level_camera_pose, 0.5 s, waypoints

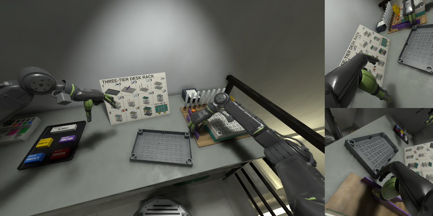R 201 534 385, 0 100 0, -98 0 -21, 24, tips 15 27 124, 24 66 125, 6 67 125, -10 40 66, -22 39 60. L -271 348 345, 0 100 0, -64 0 -77, 96, tips 15 12 123, 23 -106 124, 6 -106 125, -10 -40 66, -21 -39 60. Base. Head 0 43. Camera 593, 0 68 73, 100 0 0
R550634346500600500402500479024t500500500i500500500m500500500r500500500l500500500 L432587336500600500436500423096t500500500i500500500m500500500r500500500l500500500 B500500500 E500500

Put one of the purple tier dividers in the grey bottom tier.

R550637346500600500402500479024r499500500l500499500 Li499500500 E501500
